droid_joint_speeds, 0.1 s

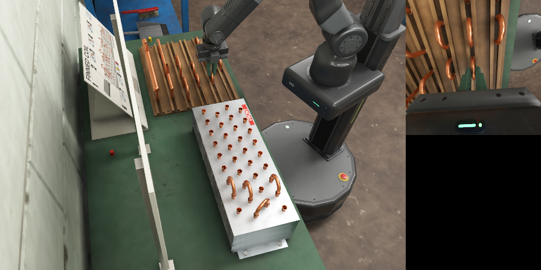R joints 28 42 99 0 39 -98, 417 -266 48, 0 1 -100, -93 36 0, 9. Torso joints 456. Base. Camera 1034 532 926, -37 -50 -78, -81 58 1

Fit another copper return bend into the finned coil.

[-0.20, -0.34, 0.01, 0.00, 0.33, 0.21, 1.00, 0.000, 0.000, 0.000, 0.00]
